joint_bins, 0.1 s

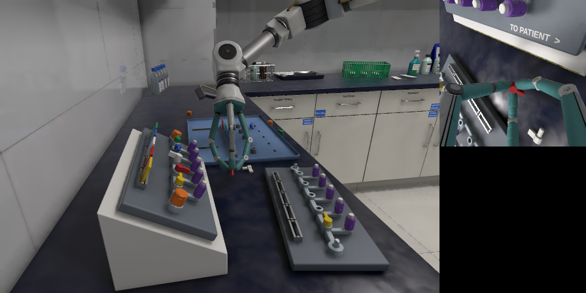R joints 67 65 -96 70 -43 48 -88, 610 -324 46, 28 59 -76, -32 -69 -65, 8, tips 0 -10 198, 9 5 199, -9 5 199. Torso joints 443. Base. Camera 883 165 326, -41 -83 -38, -89 45 -2

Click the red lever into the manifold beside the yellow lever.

128 128 128 128 128 128 128 0 128 128 128 129 128 128 128 128 128 128 128 128 128
